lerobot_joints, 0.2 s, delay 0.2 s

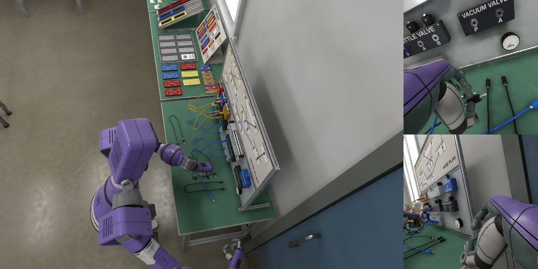R joints 59 46 -80 37 1 76 102, 475 -265 120, -10 86 -50, 80 37 47, 12, tips 18 28 106, 18 66 108, 6 43 74, -10 40 66. L joints 24 33 -39 113 3 -72 69, 443 131 68, 12 -19 -97, -96 -29 -6, 1, tips 18 -35 107, 21 -55 108, 7 -45 63, -11 -43 56. Torso joints 525. Base. Camera 167 -446 1576, 17 50 -85, 98 -19 8
{"right_j1.pos": 58.6, "right_j2.pos": 46.2, "right_j3.pos": -79.6, "right_j4.pos": 36.8, "right_j5.pos": 1.0, "right_j6.pos": 76.5, "right_j7.pos": 102.4, "right_grip.pos": 12, "right_thumb_x.pos": 17.6, "right_thumb_y.pos": 28.0, "right_thumb_z.pos": 106.1, "right_index_x.pos": 17.7, "right_index_y.pos": 66.2, "right_index_z.pos": 107.8, "right_middle_x.pos": 6.5, "right_middle_y.pos": 43.3, "right_middle_z.pos": 73.8, "right_ring_x.pos": -10.0, "right_ring_y.pos": 39.9, "right_ring_z.pos": 66.1, "left_j1.pos": 24.4, "left_j2.pos": 32.8, "left_j3.pos": -39.5, "left_j4.pos": 113.1, "left_j5.pos": 2.9, "left_j6.pos": -71.7, "left_j7.pos": 68.5, "left_grip.pos": 1, "left_thumb_x.pos": 17.7, "left_thumb_y.pos": -34.7, "left_thumb_z.pos": 106.6, "left_index_x.pos": 20.9, "left_index_y.pos": -55.3, "left_index_z.pos": 108.4, "left_middle_x.pos": 6.9, "left_middle_y.pos": -45.1, "left_middle_z.pos": 63.4, "left_ring_x.pos": -10.7, "left_ring_y.pos": -43.2, "left_ring_z.pos": 55.8, "t1.pos": 525.4, "forward.pos": 0.0, "left.pos": 0.0, "turn_left.pos": 0.0}

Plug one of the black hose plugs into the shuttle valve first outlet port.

{"right_j1.pos": 58.6, "right_j2.pos": 46.1, "right_j3.pos": -79.6, "right_j4.pos": 36.5, "right_j5.pos": 0.9, "right_j6.pos": 76.6, "right_j7.pos": 102.4, "right_grip.pos": 12, "right_thumb_x.pos": 17.6, "right_thumb_y.pos": 27.9, "right_thumb_z.pos": 106.1, "right_index_x.pos": 17.7, "right_index_y.pos": 66.2, "right_index_z.pos": 107.8, "right_middle_x.pos": 6.5, "right_middle_y.pos": 43.2, "right_middle_z.pos": 73.2, "right_ring_x.pos": -10.0, "right_ring_y.pos": 39.8, "right_ring_z.pos": 65.5, "left_j1.pos": 25.2, "left_j2.pos": 28.5, "left_j3.pos": -37.9, "left_j4.pos": 118.5, "left_j5.pos": -6.3, "left_j6.pos": -87.2, "left_j7.pos": 76.9, "left_grip.pos": 0, "left_thumb_x.pos": 20.8, "left_thumb_y.pos": -50.6, "left_thumb_z.pos": 97.6, "left_index_x.pos": 22.1, "left_index_y.pos": -40.4, "left_index_z.pos": 98.5, "left_middle_x.pos": 6.9, "left_middle_y.pos": -45.1, "left_middle_z.pos": 64.1, "left_ring_x.pos": -10.7, "left_ring_y.pos": -43.2, "left_ring_z.pos": 56.8, "t1.pos": 525.7, "forward.pos": 0.0, "left.pos": 0.0, "turn_left.pos": 0.0}
